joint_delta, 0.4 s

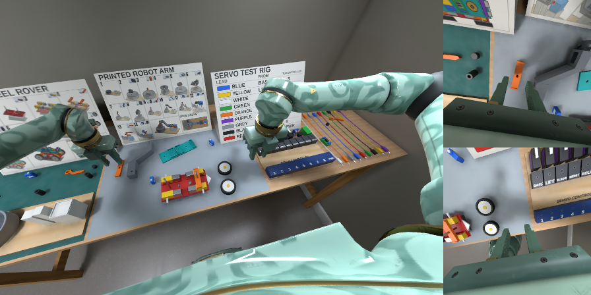R joints 95 52 -97 126 -126 101 41, 382 -203 136, 1 0 -100, 2 -100 0, 31. L joints 80 47 -87 80 -128 95 3, 535 315 54, 0 0 -100, -5 -100 0, 36. Torso joints 355. Base. Camera 134 -18 535, 60 -15 -78, -24 -97 0

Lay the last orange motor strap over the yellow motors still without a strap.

R527695476483514495290500 L494500501500498493504500 B500500500
